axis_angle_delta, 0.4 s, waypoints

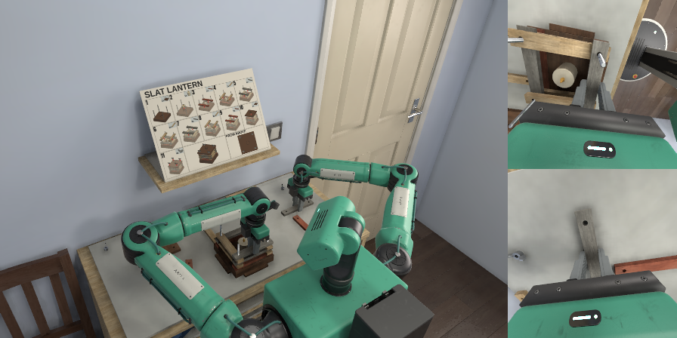R 589 -328 25, 0 0 -100, -100 0 0, 23. L 425 3 104, 0 0 -100, -100 1 0, 23. Base. Camera -385 572 1139, 67 -46 -58, -54 -84 4

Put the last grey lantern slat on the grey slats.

right position: 0.0 0.0 0.0; gripper: 0.0
left position: 0.0 -0.1 -0.1; rotation: 0.91 0.40 0.07 0.2; gripper: 3.8
base: 0.0 0.0 0.0
